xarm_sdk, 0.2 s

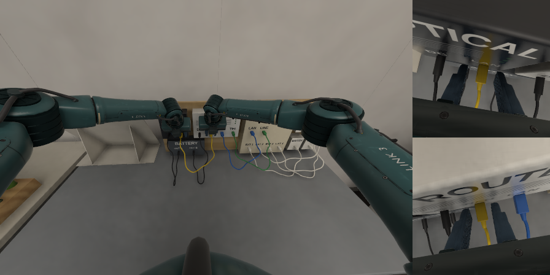R 655 -52 951, 48 1 -87, 0 -100 0, 30. L 654 93 950, 52 0 -85, 0 -100 0, 40. Base. Camera 116 -4 1328, 80 -4 -60, -5 -100 0
right.set_servo_cartesian([655.1, -52.0, 950.6, -179.7, -29.0, 0.0])
right.set_gripper_position(229)
left.set_servo_cartesian([653.7, 93.1, 950.0, 180.0, -31.3, 0.0])
left.set_gripper_position(306)
base.move(0.0, 0.0, 0.0)

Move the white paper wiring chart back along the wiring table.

right.set_servo_cartesian([648.1, -51.6, 965.6, -179.7, -29.0, 0.0])
left.set_servo_cartesian([644.6, 92.5, 964.0, 179.9, -31.3, -0.1])
base.move(0.1, 0.0, 0.0)
